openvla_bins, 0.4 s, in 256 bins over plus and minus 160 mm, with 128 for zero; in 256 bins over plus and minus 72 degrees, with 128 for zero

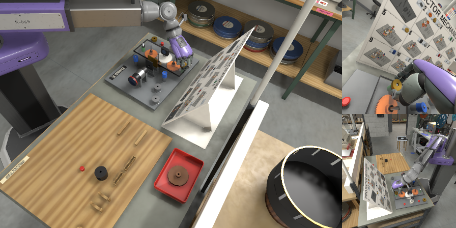R 54 -219 1087, -7 55 84, 64 67 -38, 25, tips 15 28 123, 23 69 123, 6 68 123, -8 31 76, -18 32 68. Base. Camera 842, 6 -56 -83

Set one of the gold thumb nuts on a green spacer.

127 128 128 124 162 178 68 128 127 128 128 130 128 128 131 129 128 128 129 128 128 128 128 128 128
